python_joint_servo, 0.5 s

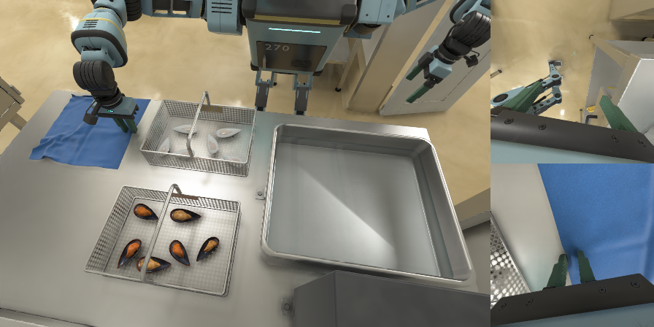R joints -26 120 46 79 108 -80 9, 544 -499 913, 0 0 -100, 5 -100 0, 21. L joints 76 121 -43 135 -58 77 -82, 265 419 955, -4 -21 -98, 98 -19 0, 110. Torso joints 351. Camera 987 -37 1514, -52 -9 -85, -15 99 -1
right.servo_j([-0.446, 2.093, 0.808, 1.383, 1.890, -1.392, 0.151])
right.gripper.move(0.021)
left.servo_j([1.328, 2.115, -0.755, 2.361, -1.010, 1.342, -1.434])
left.gripper.move(0.110)
torso.move(0.351)

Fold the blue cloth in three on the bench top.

right.servo_j([-0.451, 2.091, 0.809, 1.350, 1.902, -1.401, 0.117])
right.gripper.move(0.007)
